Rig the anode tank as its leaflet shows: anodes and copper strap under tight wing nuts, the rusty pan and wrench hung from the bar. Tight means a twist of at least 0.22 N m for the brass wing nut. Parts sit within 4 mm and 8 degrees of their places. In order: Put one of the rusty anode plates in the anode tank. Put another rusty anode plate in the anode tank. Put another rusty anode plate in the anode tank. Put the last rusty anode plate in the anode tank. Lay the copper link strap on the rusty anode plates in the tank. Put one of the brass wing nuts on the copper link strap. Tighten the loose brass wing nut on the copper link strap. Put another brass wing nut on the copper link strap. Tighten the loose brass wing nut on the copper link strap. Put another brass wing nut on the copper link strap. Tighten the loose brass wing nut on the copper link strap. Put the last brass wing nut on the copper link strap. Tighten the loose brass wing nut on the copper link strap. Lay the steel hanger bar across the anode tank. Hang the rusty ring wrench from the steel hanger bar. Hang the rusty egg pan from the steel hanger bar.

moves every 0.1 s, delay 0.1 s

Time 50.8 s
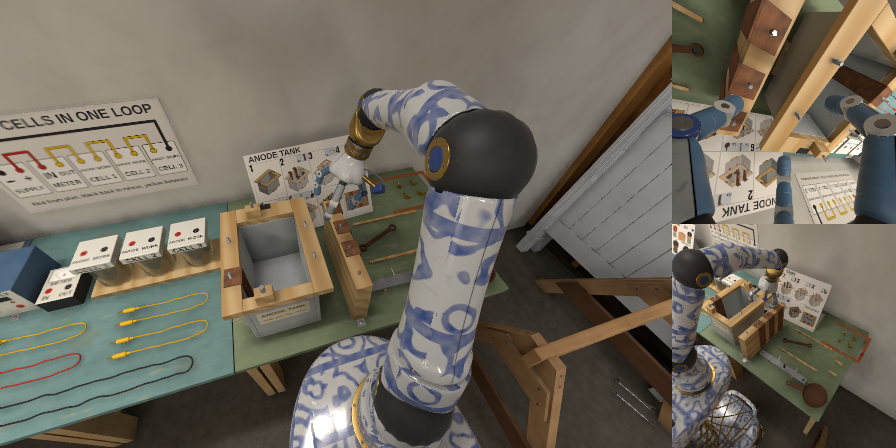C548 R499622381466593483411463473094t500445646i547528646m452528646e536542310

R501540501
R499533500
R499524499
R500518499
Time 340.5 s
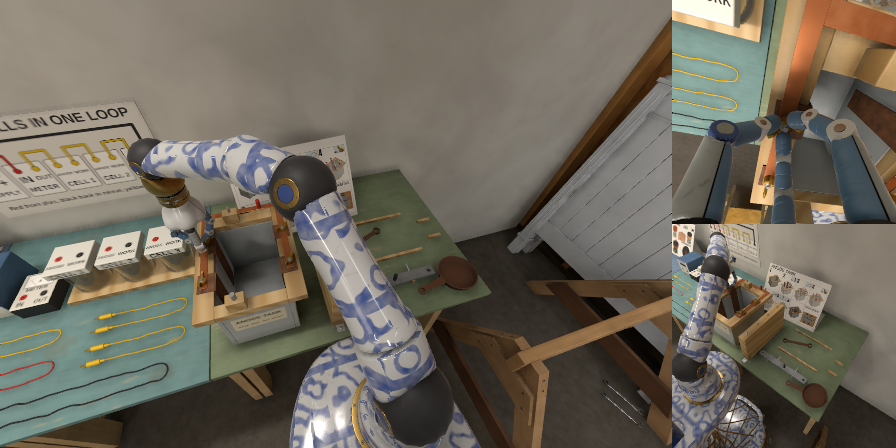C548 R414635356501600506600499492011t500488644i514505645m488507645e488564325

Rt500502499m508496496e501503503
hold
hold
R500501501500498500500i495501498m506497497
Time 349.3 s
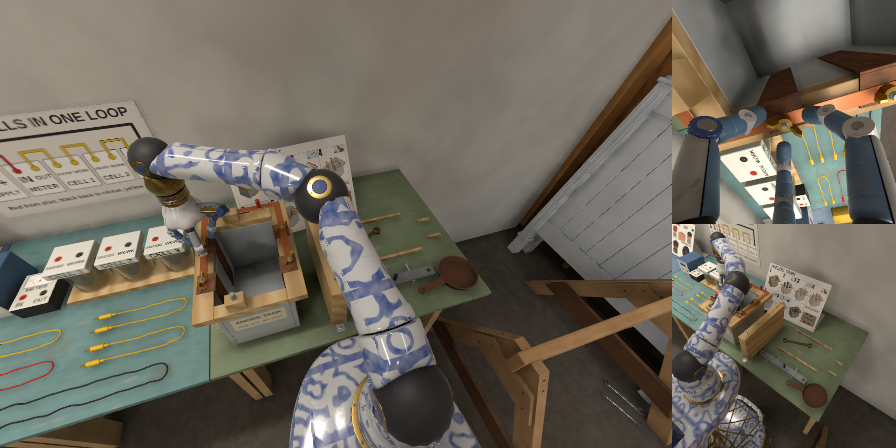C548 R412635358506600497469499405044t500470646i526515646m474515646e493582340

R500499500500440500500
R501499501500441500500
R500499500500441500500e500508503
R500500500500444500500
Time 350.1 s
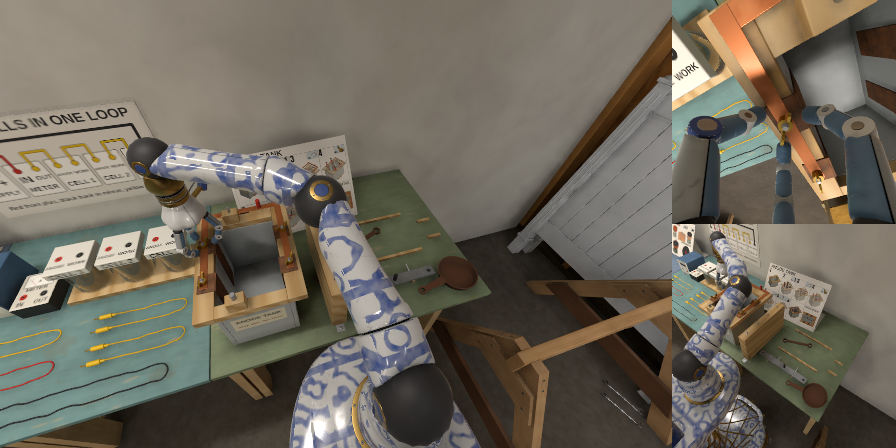C548 R413635356505600504577499436044t500470646i526515646m474515646e492587342

R500499500500520500500
R500499500500539500500e501497498
R500499500500547500500
R500499500500547500500
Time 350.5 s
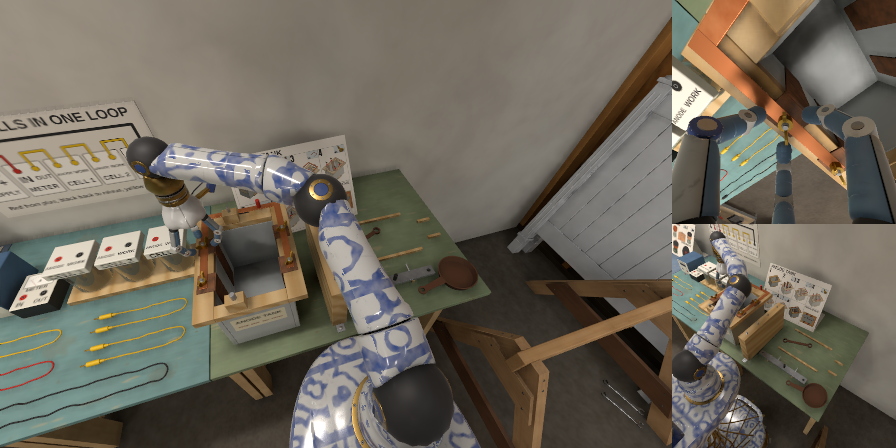C548 R412634356506600502549499413044t500470646i526515646m474515646e492585342

R500499500501547500500e501495498
R501500500500548500500
R501500500500548500500
R500499500500544500500e500495498
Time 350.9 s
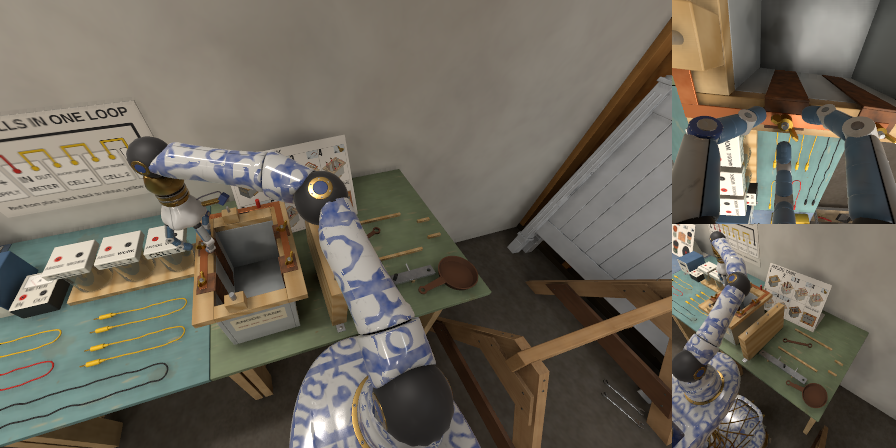C548 R412634358506600498472499404044t500470646i526515646m474515646e493582340

R500500500500528500500
hold
hold
R500499500500500500500
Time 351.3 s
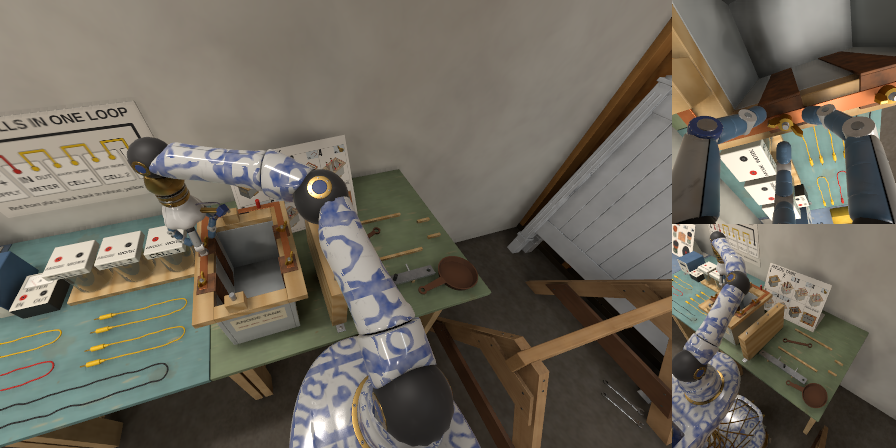C548 R412635358505600496449499414044t500470646i526515646m474515646e493582340

hold
R501500499t500502500i498499500m502499500
R502500494t500508500i493496500m507496500
R503499490t500512500i490494500m510495500
R502499487500503500500t500506500i493496500m507496500
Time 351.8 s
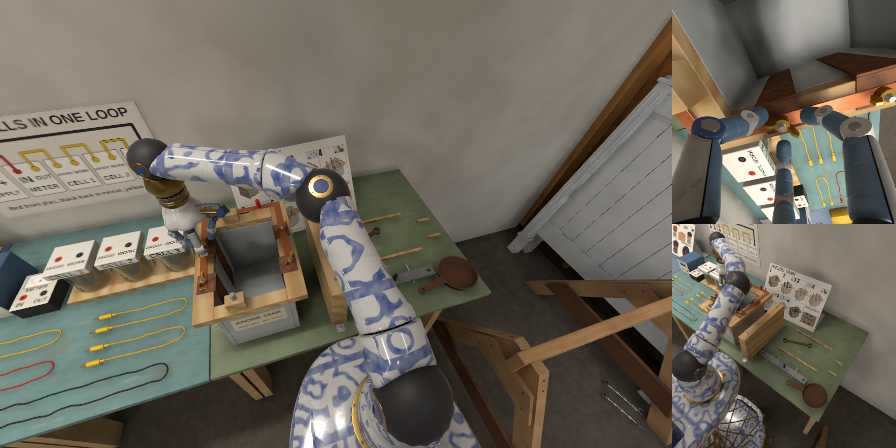C548 R413635356505600496449499414033t500475647i521512647m479512646e494581340

R500500486500509500500t500508497i491495497m509495497
R496500490500526500500t500514493i482490490m517490490
R492500496499543500500t500514494i485491492m515491492e492497494
R490500500499551500500i489494494m513493493e489499493
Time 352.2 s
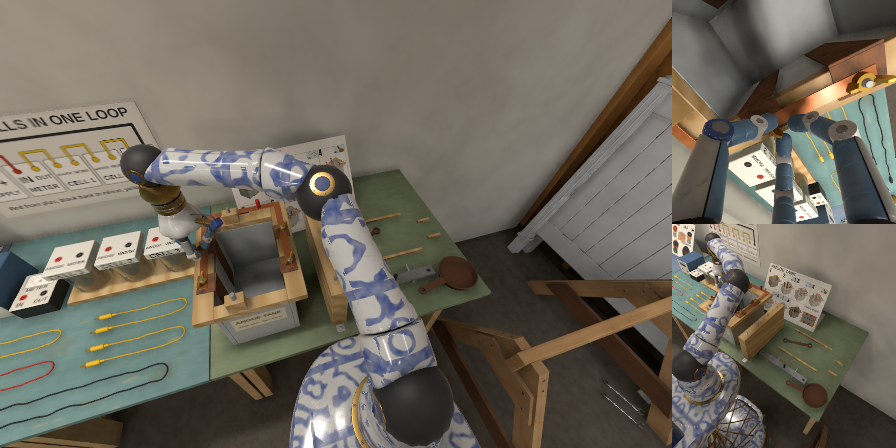C548 R411635353503600495422499438002t500490642i505503640m492505641e493579339

R490501504500553500500t500506499i494497498m509495496e488499493
R490500507501554500500t500507498i493497497m509495495e488498492
R491501509500554500500t500508497i492496496m511494494e489499493
R493501510500554501500t500510495i490495494m513493493e491500494
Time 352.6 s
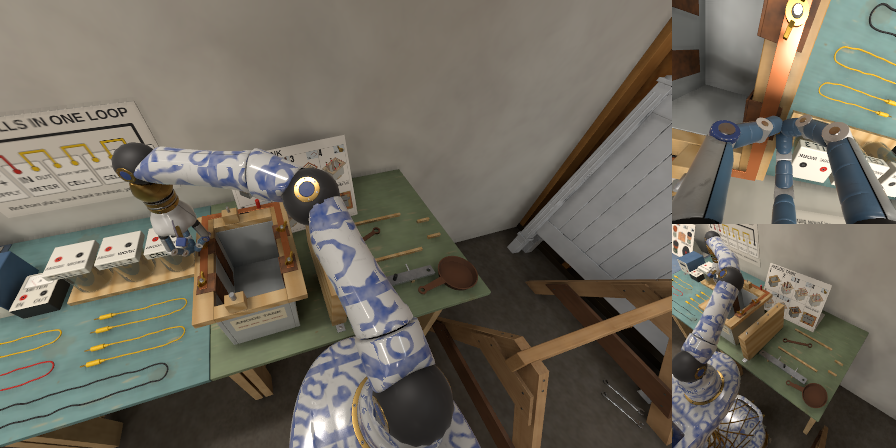C548 R409635356500600494400500502000t500490643i505502641m493504642e489578336

R495501511501554501500t500506498i495498498m508496497e492499495
R498501512501554500500t500503499i499500500m504498498e494499496
R500501513500553500500t500501500i502502502m501500500e495499497
R502501512500553500500t500499500i503503502m499501500e498498497
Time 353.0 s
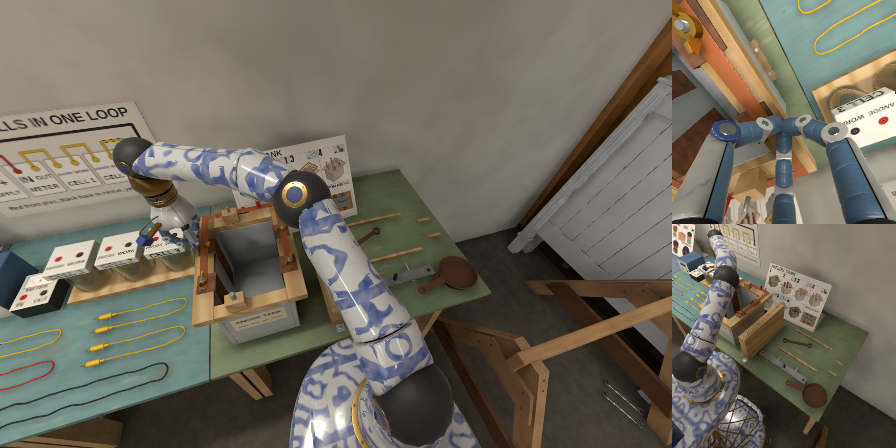C548 R409635360495600496431499573000t500490644i505502642m493504643e485578334

R504501511500554500500t500499501i504503503m498501502e501496497
R507501510501554500500t500498501i504503502m497502502e504494499
R509500509501553500500t500494502i507504503m494504503e506493499
R510500507500549500500t500494502e508492499
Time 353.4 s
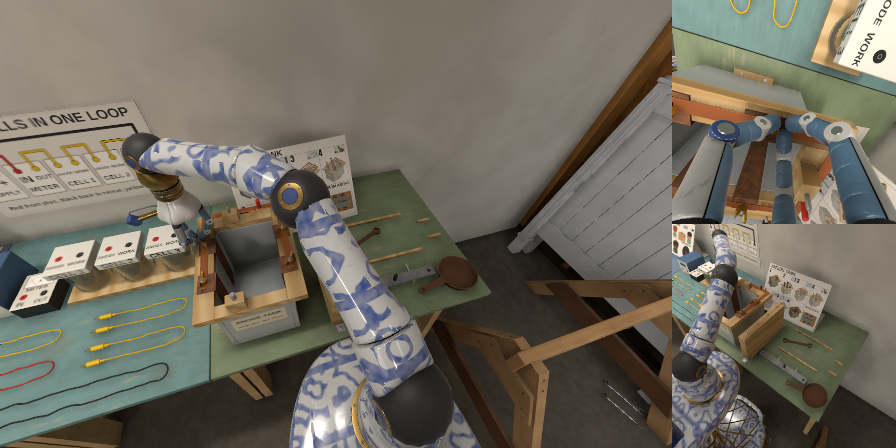C548 R412635363495600502513499599010t500486645i511506645m489507645e486576332

R511500506500546500500t500495502e509491499
R513499503500544500500e511488499
R514500501500543500500e512487498
R514499499500543500500t500502499e512485496
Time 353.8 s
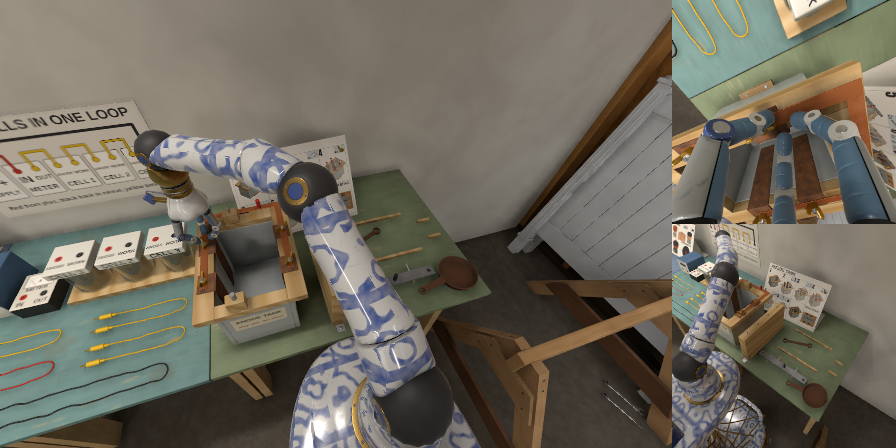C548 R417635363496600505571499570020t500479648i514508646m486509646e490571332

R513499496500543500500t500503499e510485494
R513500494500544500500t500505499e510485493
R513500492500543499500t500506498e509485492
R512500490500539499500t500508497
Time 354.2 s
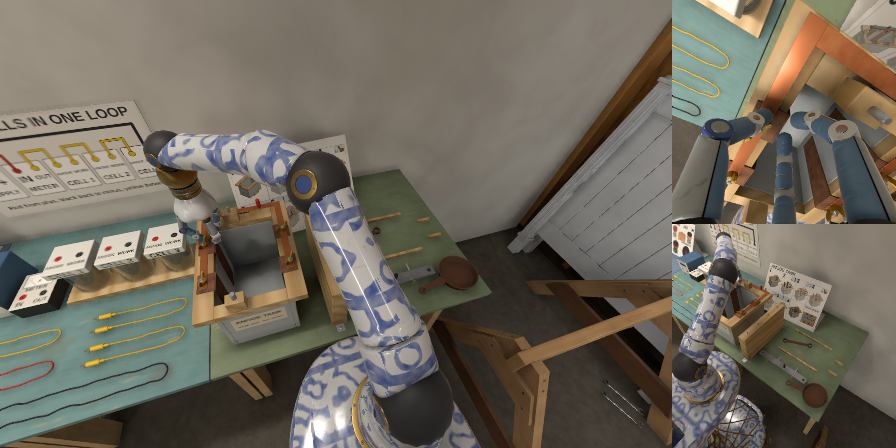C548 R420634361500600507599500513022t500476649i514508646m486509646e494565329

R511500489499533499500t500510496
R509501491499520499500t500513496
R506501495499507499500t500517495
Rt500520493
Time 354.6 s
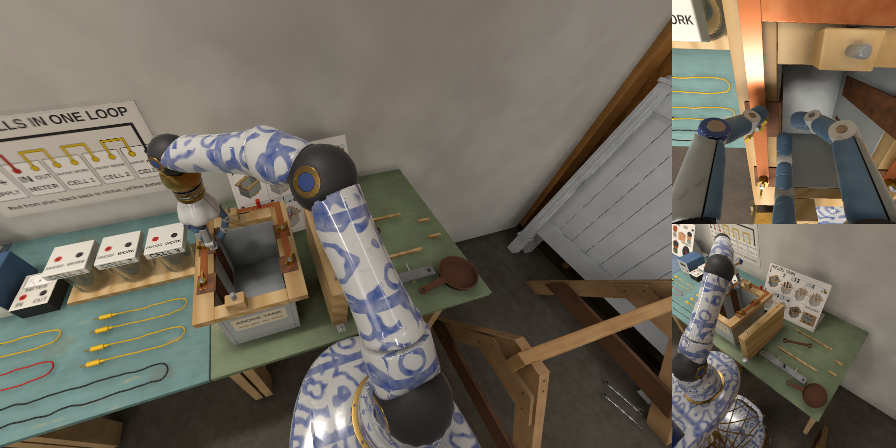C548 R422634358501600506598500480025t500472650i514508646m486509646e495561326

Rt500522492
R504501496t500519492i504502500m496502500
R502501495t500514492i509505500m491504500e496498496
R499501495500496499500t500509492i511506500m489506500e493498494
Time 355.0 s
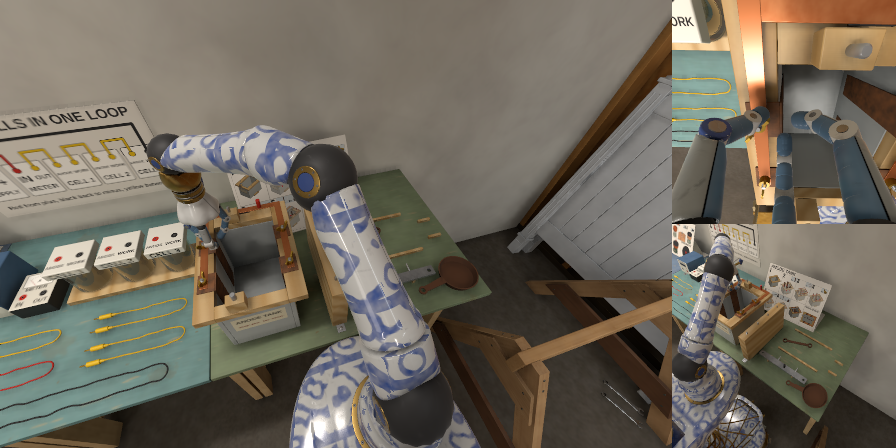C548 R421635358501600506598500480028t500474648i518510646m483510646e495561325

R494501494500489499500e490502495
R489500493499480499500t500507494e489506499
R486500493499465499500t500505496e489510504
R485501493500450500500t500500499e492513507
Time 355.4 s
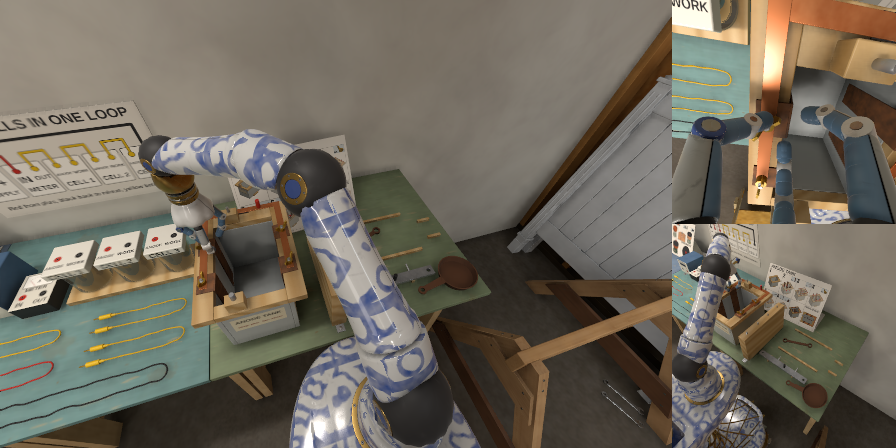C548 R418635357501600506600499499037t500479642i525515646m475515646e491562324

R490501497500443500500t500497501e497512508
R496500500500442500500t500492504e501509509
R500499500500443500500t500492504e504507509
R501500499500443500500t500493503
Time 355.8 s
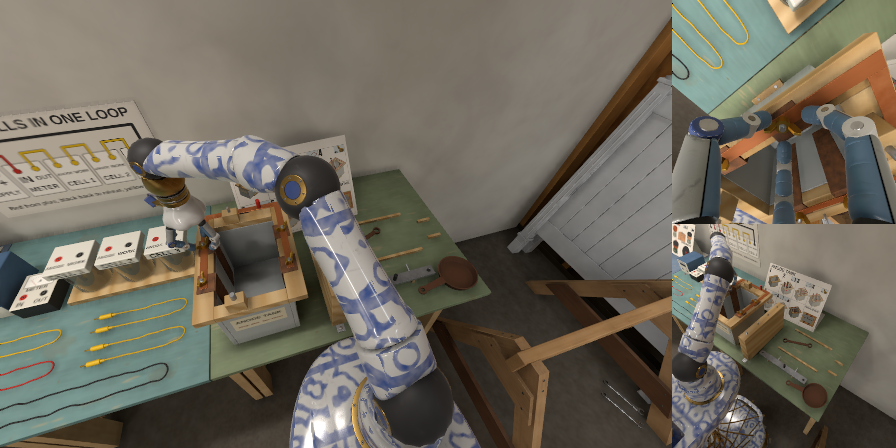C548 R416635357496600505561499580042t500473645i526515646m474515646e490567329

R500500500499443500500t500496502
R500500500499444500500
R500499500500444500500t500500501e504508508
R500499499500443500500
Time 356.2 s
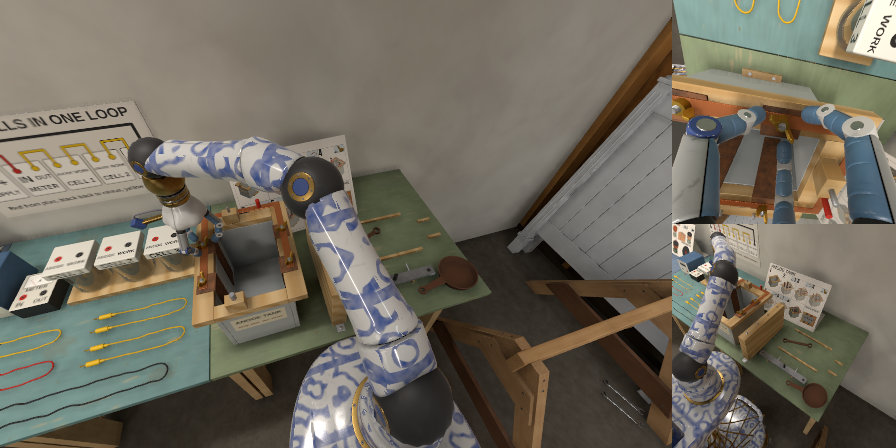C548 R416635359494600500482499598044t500469647i526515646m474515646e491570332

R500500500500443500500
R500500500500444500500e503509508
R501499499500444500500
R500499500500444500500
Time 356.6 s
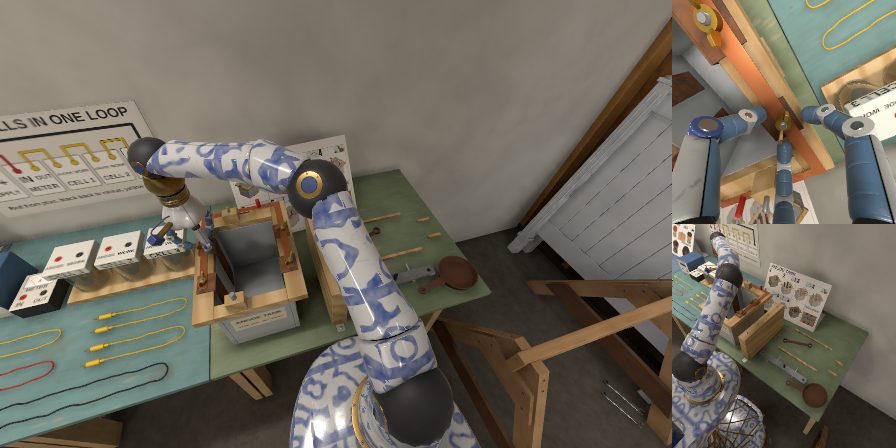C548 R415635360495600496421499561044t500470647i526515646m474515646e492573334

R500500500500443500500e500510507
R500500500500443499500
R500500500500444500500
R500499499500448500500
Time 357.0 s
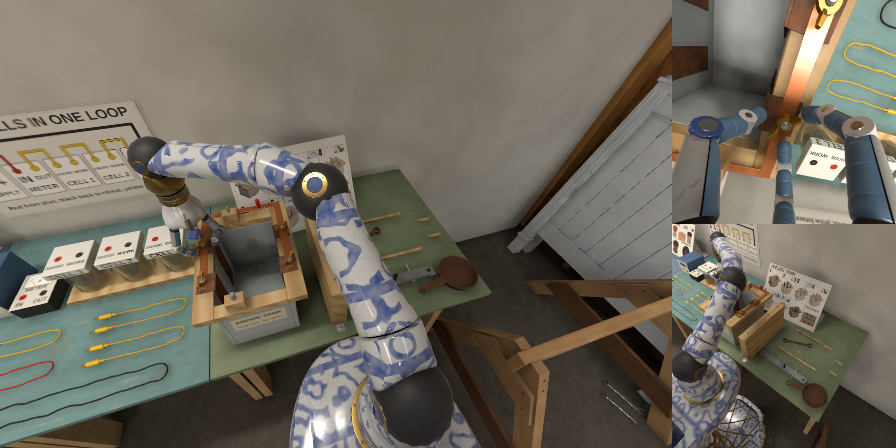C548 R413634359501600494404499472044t500470647i526515646m474515646e493577337

R500500500500467500500e500507504
R500500500500487500500
R500500500
hold
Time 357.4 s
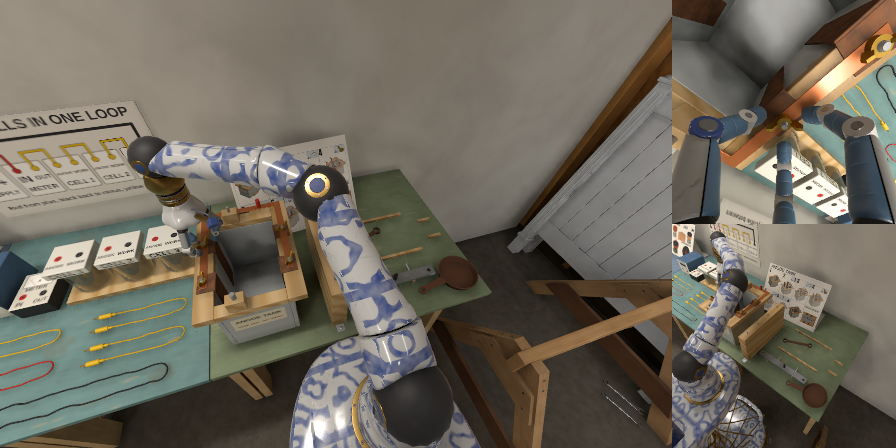C548 R412634359502600494417499444044t500470647i526515646m474515646e493579338

R500500499t500503500i498499500m502499500
R498500495t500509500i493496500m507496500
R497500490500501500500t500512500i490494500m510494500
R496500488500503500500t500506500i491495500m509495500
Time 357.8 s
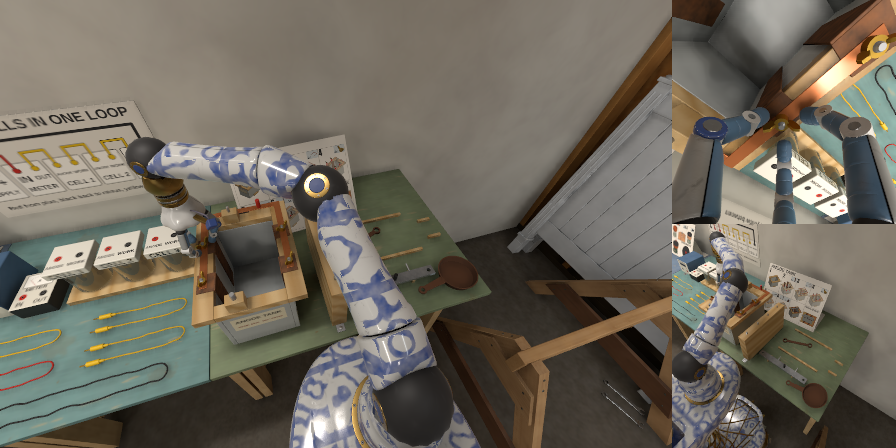C548 R411634357502600494416499445030t500478647i521512647m480512647e493578338

R496500489500507500500t500503500i495498500m504497500
R494500492500516500500t500505498i497499499m502498499
R493500496500526500500t500512495i491495495m509495495
R493500501500530500500t500519491i482489489m518490489
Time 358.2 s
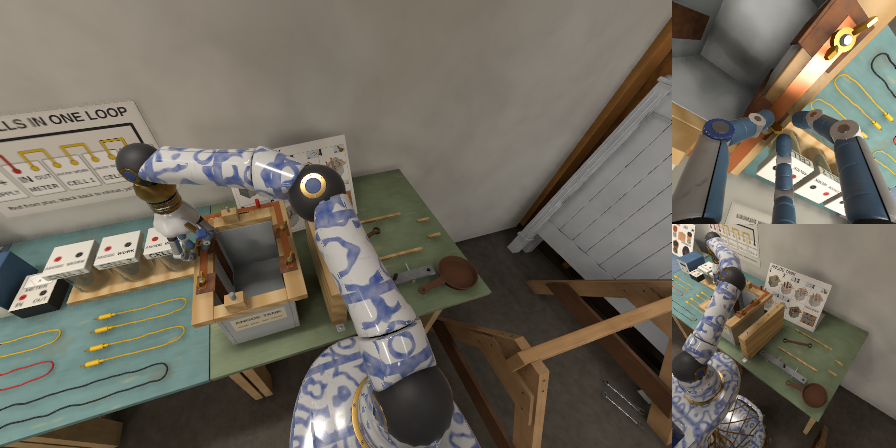C548 R410634354501600494406499466017t500483646i514508645m486508645e491576336

R495500504500531500500t500516492i482489489m518490489e493501497
R493499506500532500500i489493493m511493493e492503497
R490500509500533501500t500496502i509507506m491507506e489503496
R489500511501534501500m488508508e488503495
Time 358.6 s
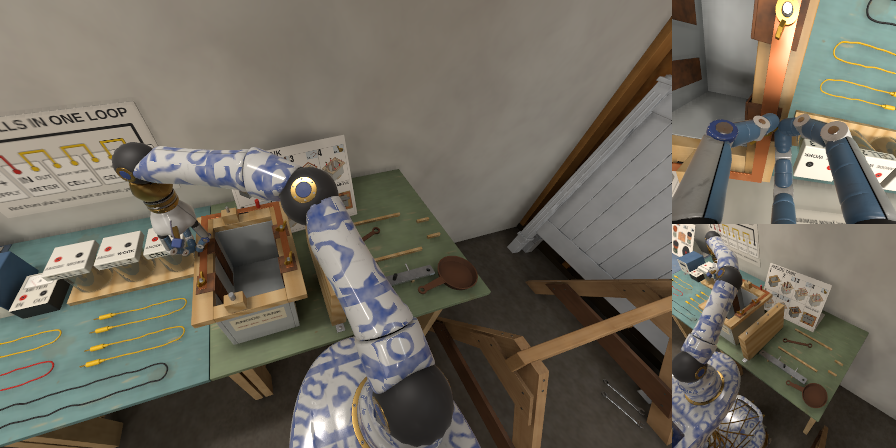C548 R408635356499600494401500512004t500482647i506500641m495501640e487577335

R490501513501534500500t500500501i509508506
R492503514500531500500t500506499
R493503513501526501500t500512497
R494503510501515501500t500517495
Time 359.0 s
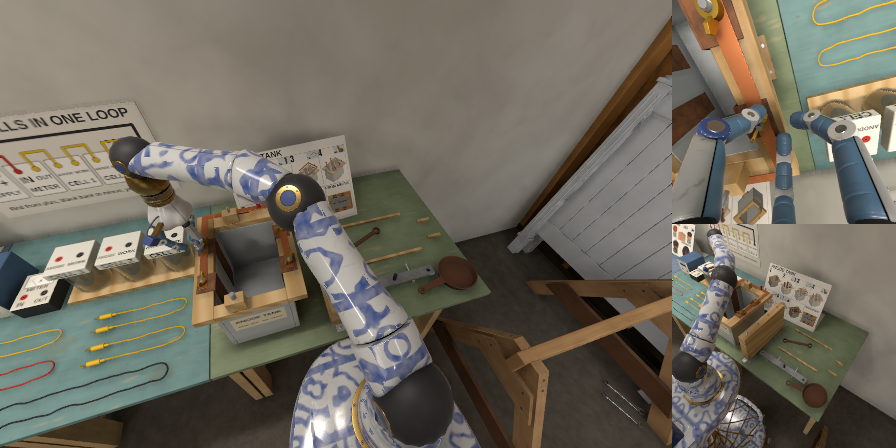C548 R407634360497600495416501554028t500467651i514508647m485508646e482579333

R495503507t500522493
Rt500526492
Rt500529490
Rt500532488
